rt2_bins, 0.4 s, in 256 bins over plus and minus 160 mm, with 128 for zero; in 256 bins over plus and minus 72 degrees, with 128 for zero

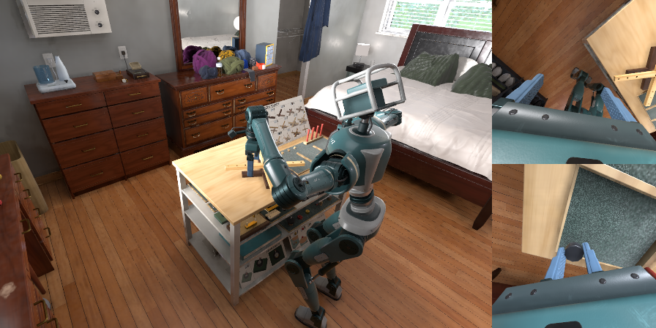R 254 -645 62, 1 0 -100, 97 26 1, 33. L 309 382 387, 0 0 -100, 39 -92 0, 110. Base. Camera -181 1126 978, 48 -68 -55, -81 -59 3

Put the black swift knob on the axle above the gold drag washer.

0 155 190 139 128 128 153 254 128 128 128 128 128 128 0 128 128 128
